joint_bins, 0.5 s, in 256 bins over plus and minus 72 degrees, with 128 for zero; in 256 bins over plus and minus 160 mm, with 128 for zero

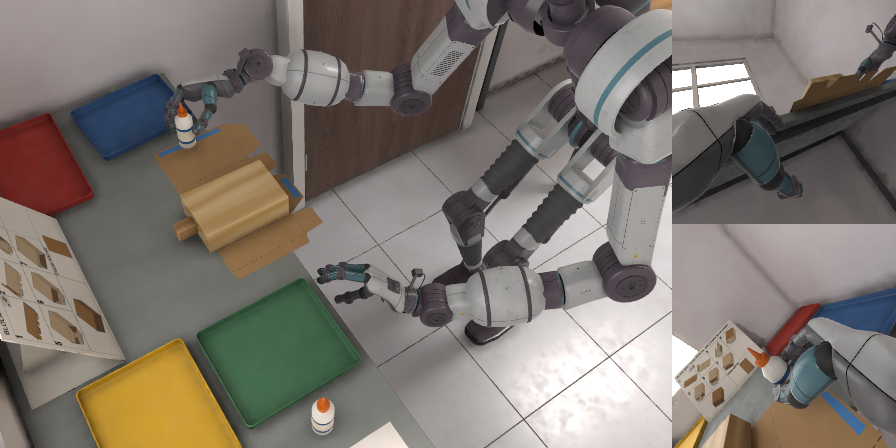R joints 36 17 24 96 63 -44 35, 792 -449 862, 65 73 -23, 75 -67 0, 36, tips 21 28 153, 30 84 154, 6 85 154. L joints 21 21 -27 94 7 29 9, 637 37 678, 80 -48 -34, -30 17 -94, 101, tips 22 3 153, 30 -118 155, 6 -119 154. Torso joints 424. Base. Camera 1062 711 2030, -31 -50 -81, -87 49 3

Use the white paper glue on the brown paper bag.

131 145 117 128 133 126 95 46 128 128 128 128 128 128 128 128 128 128 128 128 128 128 128 128 215 128 128 128 128 128 128 128 128 128 128 128 128 128
